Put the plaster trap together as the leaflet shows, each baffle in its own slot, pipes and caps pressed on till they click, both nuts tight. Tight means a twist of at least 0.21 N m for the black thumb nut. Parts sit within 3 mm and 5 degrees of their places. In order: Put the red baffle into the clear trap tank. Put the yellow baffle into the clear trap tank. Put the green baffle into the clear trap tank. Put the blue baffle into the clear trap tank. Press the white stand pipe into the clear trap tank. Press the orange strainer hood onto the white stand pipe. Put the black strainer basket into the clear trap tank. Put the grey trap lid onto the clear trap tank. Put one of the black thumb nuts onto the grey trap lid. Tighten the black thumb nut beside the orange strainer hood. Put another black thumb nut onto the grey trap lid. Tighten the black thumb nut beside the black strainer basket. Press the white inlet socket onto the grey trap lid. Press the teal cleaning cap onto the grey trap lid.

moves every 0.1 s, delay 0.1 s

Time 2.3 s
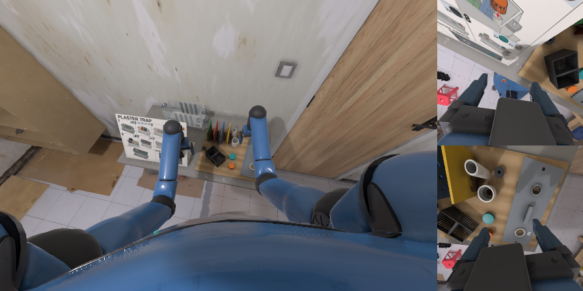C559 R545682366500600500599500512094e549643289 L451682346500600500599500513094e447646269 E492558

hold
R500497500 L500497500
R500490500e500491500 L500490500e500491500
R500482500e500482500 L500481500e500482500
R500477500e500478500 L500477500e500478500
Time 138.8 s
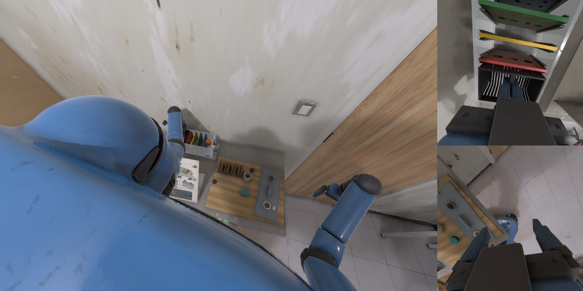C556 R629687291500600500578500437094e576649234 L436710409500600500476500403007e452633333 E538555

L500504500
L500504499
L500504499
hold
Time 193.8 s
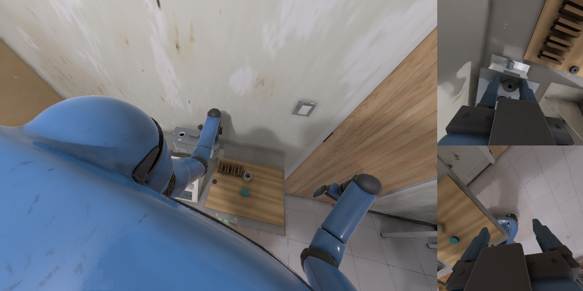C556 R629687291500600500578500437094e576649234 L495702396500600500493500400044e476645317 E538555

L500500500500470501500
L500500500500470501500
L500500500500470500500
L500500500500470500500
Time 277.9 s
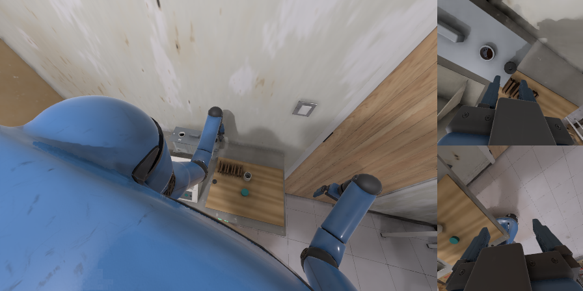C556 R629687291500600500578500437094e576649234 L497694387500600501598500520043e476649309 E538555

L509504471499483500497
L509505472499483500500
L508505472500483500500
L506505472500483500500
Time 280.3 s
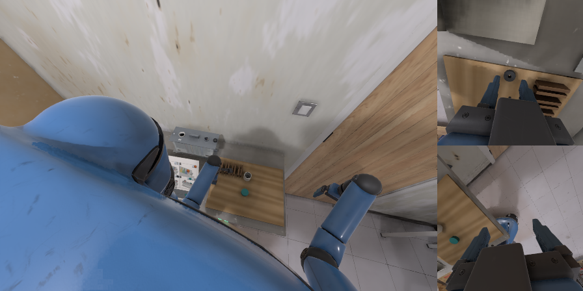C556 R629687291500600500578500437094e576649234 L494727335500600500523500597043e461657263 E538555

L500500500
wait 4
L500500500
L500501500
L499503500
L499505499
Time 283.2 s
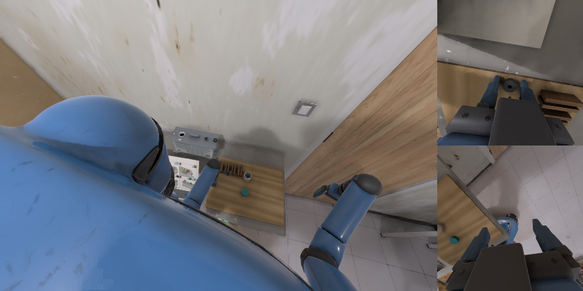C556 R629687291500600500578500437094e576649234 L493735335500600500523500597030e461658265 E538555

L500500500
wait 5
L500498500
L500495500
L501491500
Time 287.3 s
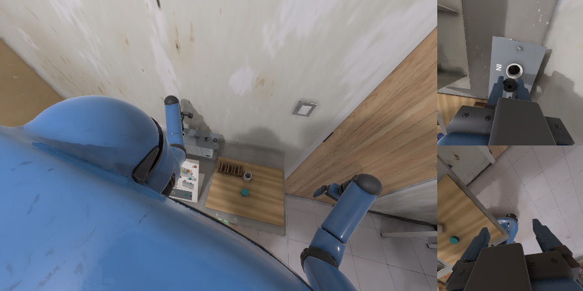C556 R629687291500600500578500437094e576649234 L433690408501600500523500597028e450635331 E538555

L474501510
L481501508
L488501505
L493501503
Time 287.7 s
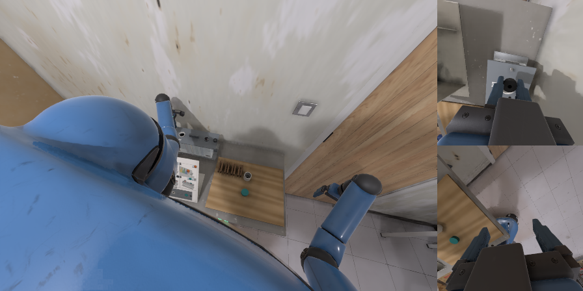C556 R629687291500600500578500437094e576649234 L424691412501600500523500597028e446630335 E538555

L496500501
hold
hold
hold
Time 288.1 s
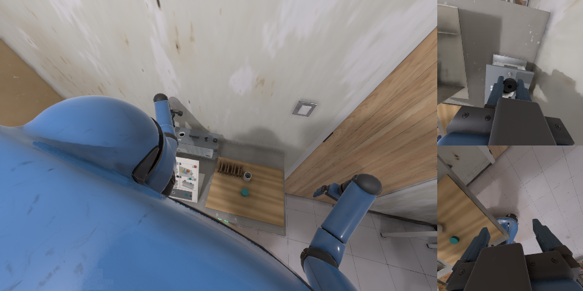C556 R629687291500600500578500437094e576649234 L421691413500600500523500597028e445628336 E538555

L500500500
L500501500
L500502500
L499504500
L499505500
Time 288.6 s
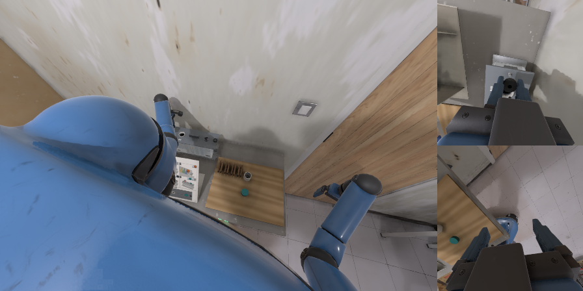C556 R629687291500600500578500437094e576649234 L421692413500600500523500597028e445628337 E538555

L500505500
L500504500
L499504500
L499505499
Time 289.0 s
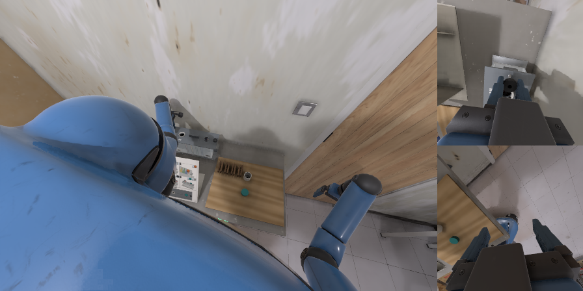C556 R629687291500600500578500437094e576649234 L421694413500600500523500597028e445628337 E538555

L499505499
L499505500
L500505500
L500505499
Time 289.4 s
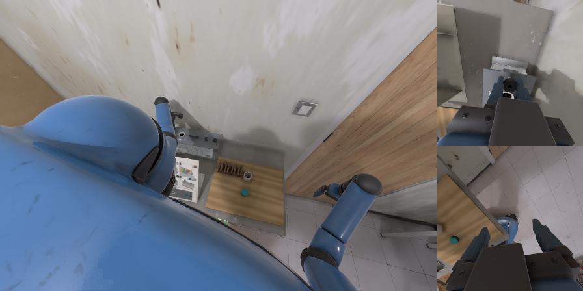C556 R629687291500600500578500437094e576649234 L421697413500600500523500597028e444627337 E538555

L500505499
L500505500
L500505500
L500504500
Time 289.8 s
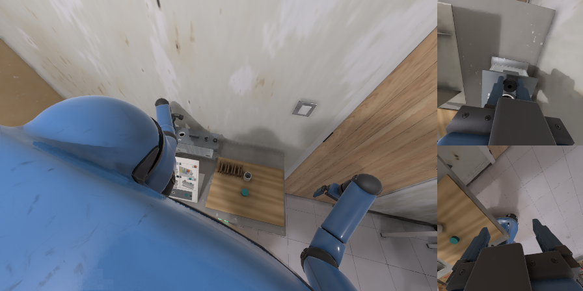C556 R629687291500600500578500437094e576649234 L421700412500600500523500597028e444627337 E538555

L500503500
L500502500
L500502499
L500502499
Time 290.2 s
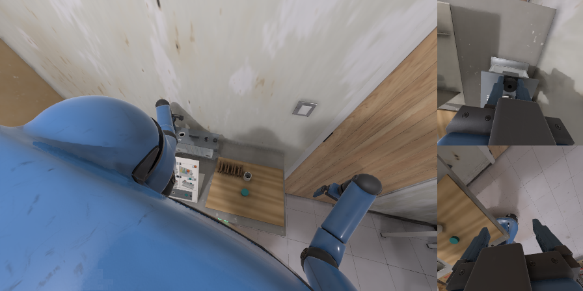C556 R629687291500600500578500437094e576649234 L421701413500600500523499597028e444626338 E538555

L500503499
L500500500
hold
L500500500
hold
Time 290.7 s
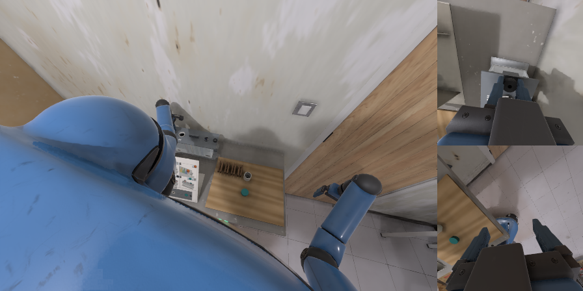C556 R629687291500600500578500437094e576649234 L421701413500600500523500597028e444626338 E538555

hold
hold
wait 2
L501499499
hold
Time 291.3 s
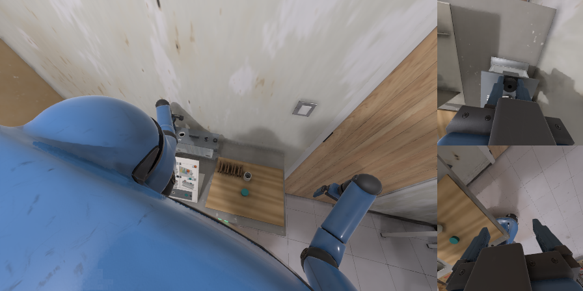C556 R629687291500600500578500437094e576649234 L421701412500600500523500597028e444627337 E538555

L501500500
L501501500
L500501500
L500502500
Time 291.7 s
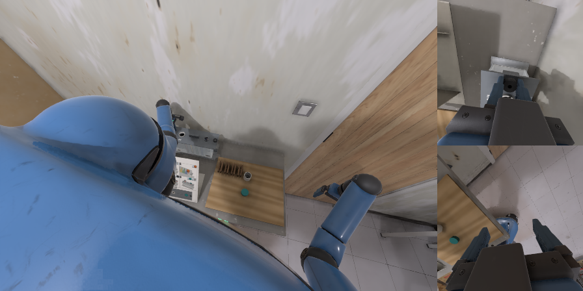C556 R629687291500600500578500437094e576649234 L421701412500600500523500597028e445627338 E538555

L500502500
L500502500
hold
hold
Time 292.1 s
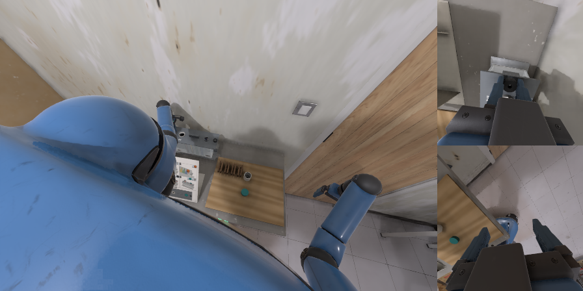C556 R629687291500600500578500437094e576649234 L422702412500600500523500597028e445626338 E538555

hold
hold
hold
hold
hold
L499499500500500500505
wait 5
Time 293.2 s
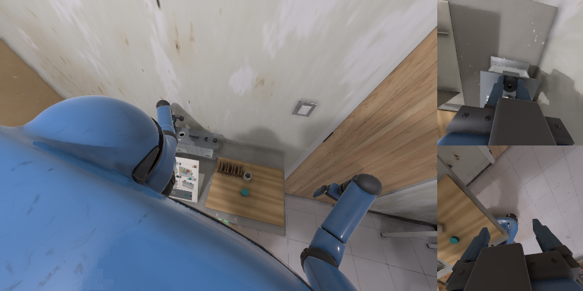C556 R629687291500600500578500437094e576649234 L421702412500600500523500597029e444626338 E538555

hold
L500500500
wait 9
L499500500500504500500
L499500500500510500500
L499500500500514500500
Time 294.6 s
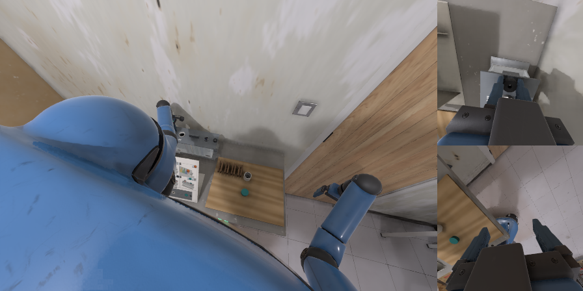C556 R629687291500600500578500437094e576649234 L422702413500600500526500597029e444626338 E538555

L500500500500515500500
L500500500500515500500
L500500500500515500500
L499500500500515500500
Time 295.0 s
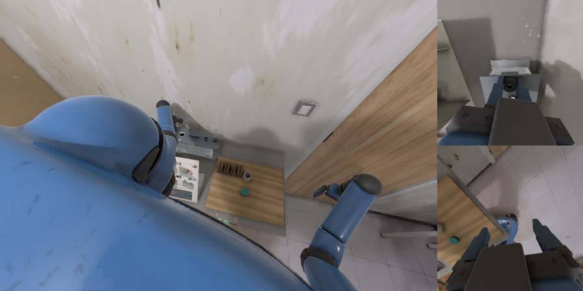C556 R629687291500600500578500437094e576649234 L421702413501600500547500588029e444626338 E538555

L499500500500515500500
L499500500500515500500
L500500500500515500500
L500500500500514500500
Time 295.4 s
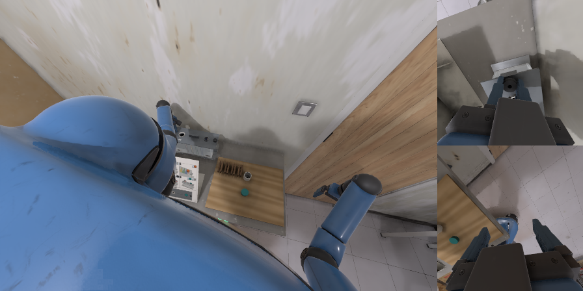C556 R629687291500600500578500437094e576649234 L421702413501600500566500575029e444626338 E538555

L500500500500515500500
L499500500500515500500
L499500500500515500500
L499500500500515500500
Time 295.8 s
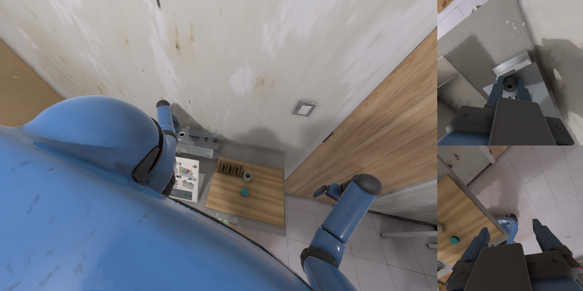C556 R629687291500600500578500437094e576649234 L422702413501600500583500556029e444626338 E538555

L500500500500515500500
L500500500500514500500
L500500500500514500500
L499500500500512500500
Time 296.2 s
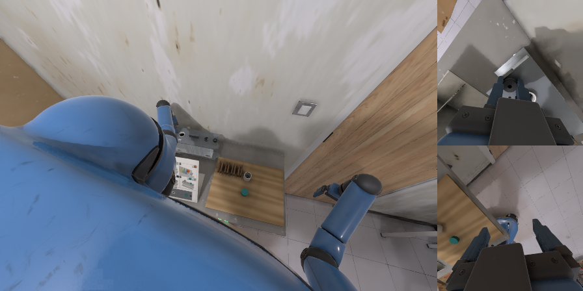C556 R629687291500600500578500437094e576649234 L421702413501600500592500538029e444626338 E538555

hold
hold
hold
L500500500500503500500
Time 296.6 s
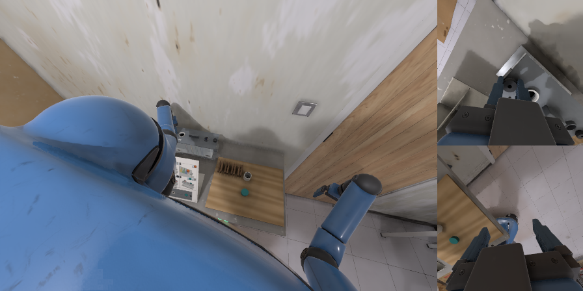C556 R629687291500600500578500437094e576649234 L421702413500600500596500528029e444626338 E538555

L500500500500516500500
L500500500500530500500
L500500500500536500500
L500500500500538500500
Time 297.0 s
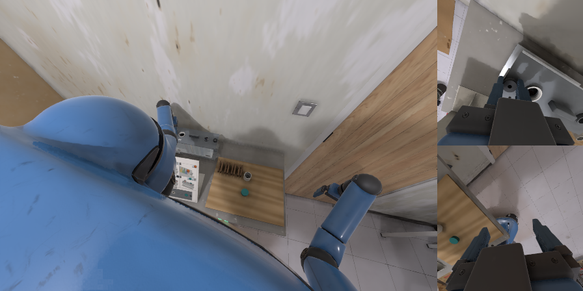C556 R629687291500600500578500437094e576649234 L422702413500600499600500504029e444626338 E538555

L500500500500538500500
L499500500500537500500
L499500500500537500500
L500500500500538500500
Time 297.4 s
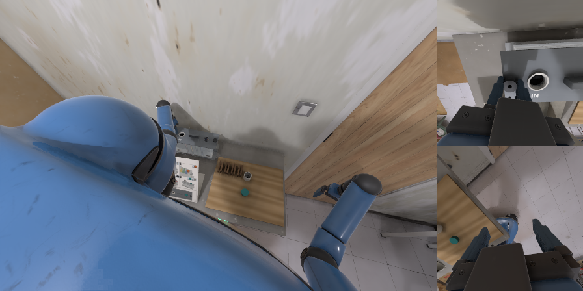C556 R629687291500600500578500437094e576649234 L422702413500600499586500449029e444626338 E538555

L500500500500538500500
L500500500500537500500
L500500500500537500500
L500500500500538500500
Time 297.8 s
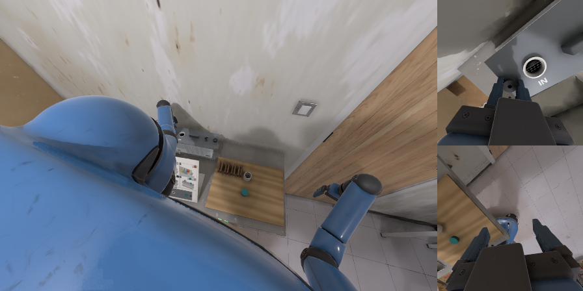C556 R629687291500600500578500437094e576649234 L422702413500600500543500410029e445626338 E538555

L499500500500538500500
L499500500500537500500
L499500500500537500500
L500500500500538500500
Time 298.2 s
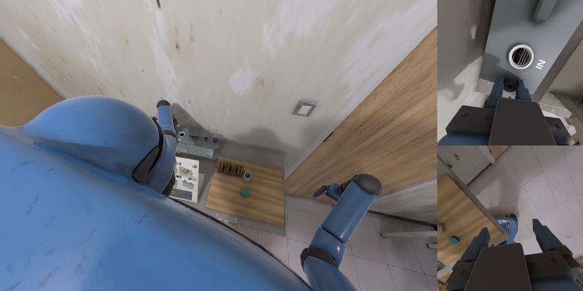C556 R629687291500600500578500437094e576649234 L422702413499600500487500401029e445626338 E538555

L500500500500538500500
L500500500500535500500
L499500500500521500500
L499500500500507500500
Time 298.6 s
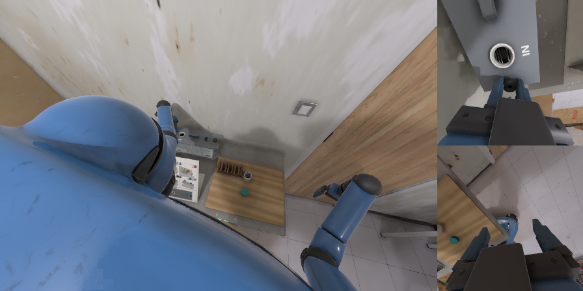C556 R629687291500600500578500437094e576649234 L422702413499600500435500424029e445627338 E538555

hold
hold
L500500500500500500516
hold
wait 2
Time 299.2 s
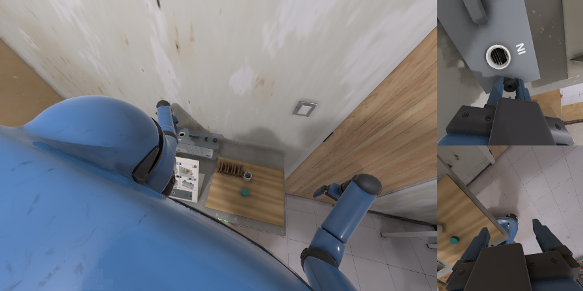C556 R629687291500600500578500437094e576649234 L422702413500600500431500428029e445627338 E538555

hold
hold
hold
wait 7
L500500500500493500500
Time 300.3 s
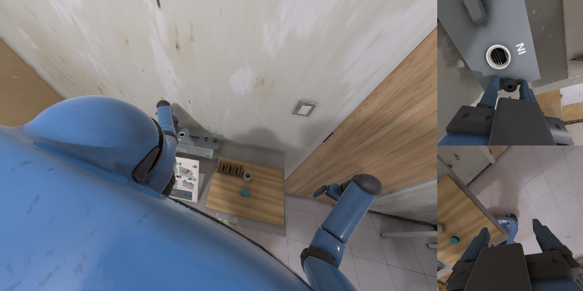C556 R629687291500600500578500437094e576649234 L422702413500600500431500428045e445626338 E538555

L499500500500481500500
L499499500500473500500
L500499499500470500500
L500500499500470500500
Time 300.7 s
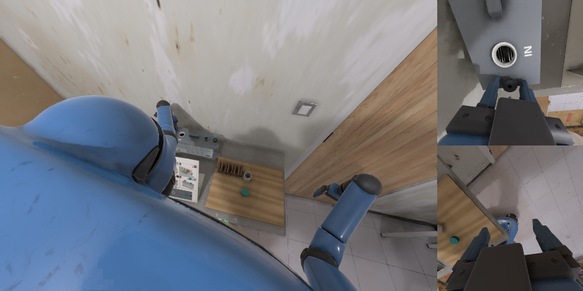C556 R629687291500600500578500437094e576649234 L422702413500600500451500413045e445626338 E538555

L500500500500470500500
L500499500500470500500
L501500500500470500500
L501500499500470500500
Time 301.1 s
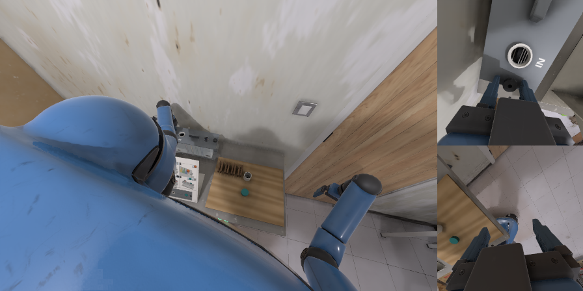C556 R629687291500600500578500437094e576649234 L422702413500600500496500400045e445626338 E538555

L500499500500470500500
L499500500500470500500
L499500500500471500500
L500500500500471500500
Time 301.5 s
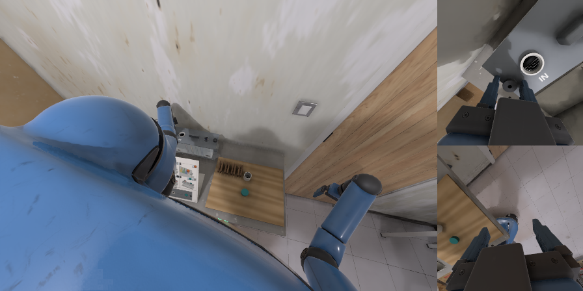C556 R629687291500600500578500437094e576649234 L422702413500600500546500411045e445626338 E538555

L500499500500470500500
L500499500500470500500
L500499500500470500500
L500500499500470500500
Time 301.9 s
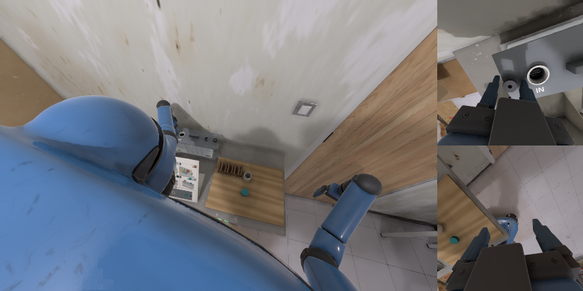C556 R629687291500600500578500437094e576649234 L422702413500600500577500437045e445626338 E538555

L500500499500470500500
L500500500500470500500
L500499500500470500500
L500499500500470500500
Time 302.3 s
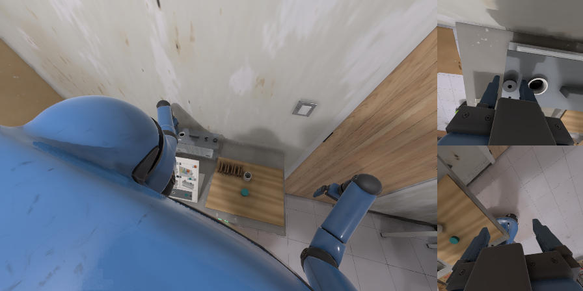C556 R629687291500600500578500437094e576649234 L422702413500600500598500479045e445626338 E538555

L500500500500471500500
L500500500500471500500
L500500500500470500500
L500499499500470500500
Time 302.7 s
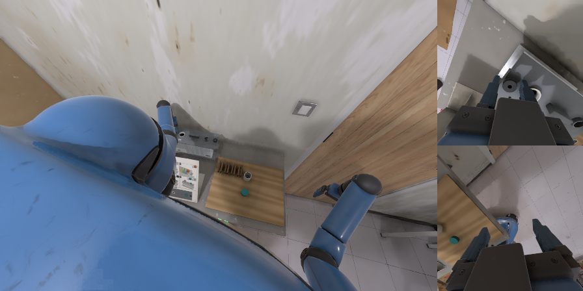C556 R629687291500600500578500437094e576649234 L422702413500600499597500524045e445626338 E538555

L500499499500470500500
L500500500500470500500
L500500500500477500500
L500499500501490500500
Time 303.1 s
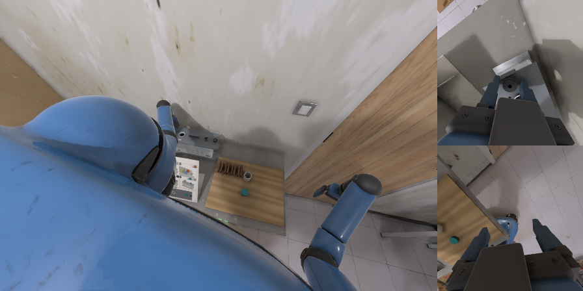C556 R629687291500600500578500437094e576649234 L422702412500600499573500569045e445626338 E538555

hold
L500500499500500500500
hold
hold
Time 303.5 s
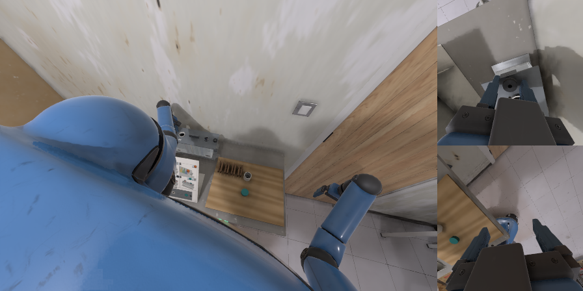C556 R629687291500600500578500437094e576649234 L422702412500600500569500572045e445627338 E538555

hold
hold
L500500500500500500496
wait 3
L500500500500500500496
hold
